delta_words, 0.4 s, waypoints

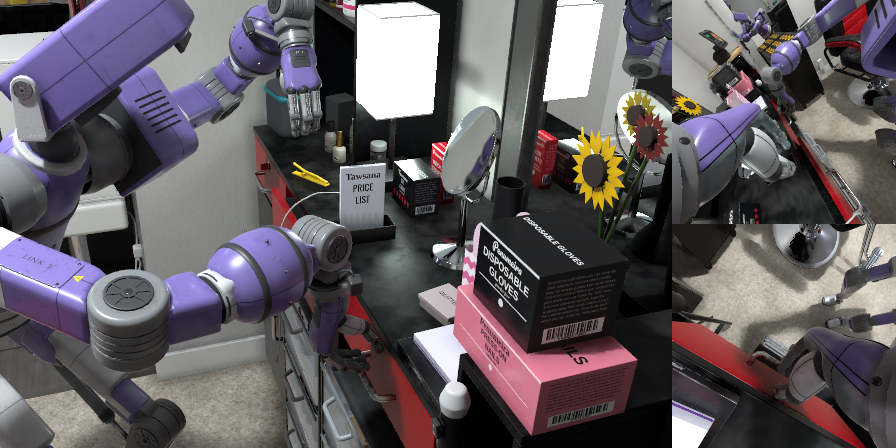R 56 712 886, 71 67 23, -64 74 -20, 19, tips 15 30 124, 21 64 126, 4 64 125, -13 64 121. L -70 464 1241, 1 100 1, -23 -1 97, 21, tips 15 -29 124, 21 -64 125, 4 -65 125, -13 -65 121. Camera 797, 0 47 88, 100 -1 0

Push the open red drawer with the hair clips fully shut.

R left 50 up 30 near 20 tipaway 0 open 30t500481500i500506500m500505500r500507500 L right 0 close 1t500500500i501500499m500501500r500499500
